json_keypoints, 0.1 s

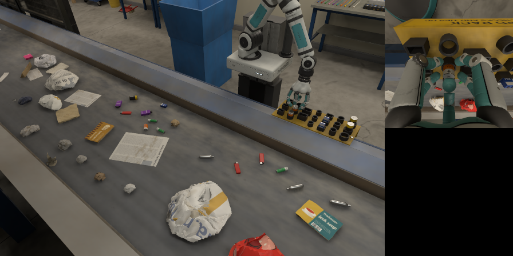R 198 403 185, 25 1 -97, 78 59 21, 38, tips 0 -32 147, 31 -10 147, 17 22 147, 13 -17 93, -26 -9 147. Base. Camera 1488 843 1189, -53 -53 -66, -65 76 -8
{"arm": {"points": [167.6, 401.7, 300.9, 175.1, 386.1, 178.6, 220.2, 420.4, 190.8], "thumb": [0.0, -32.1, 147.1], "index": [31.4, -10.1, 146.7], "middle": [16.6, 22.4, 147.2], "ring": [12.8, -16.7, 93.2], "little": [-26.4, -9.0, 146.6]}, "base": [0.0, 0.0, 0.000]}

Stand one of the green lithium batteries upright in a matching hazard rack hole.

{"arm": {"points": [166.9, 401.4, 313.9, 174.1, 385.6, 191.6, 219.7, 420.3, 203.9], "thumb": [0.0, -32.1, 147.0], "index": [31.5, -10.2, 146.6], "middle": [16.6, 22.7, 147.1], "ring": [12.6, -16.9, 93.7], "little": [-26.7, -9.0, 146.6]}}
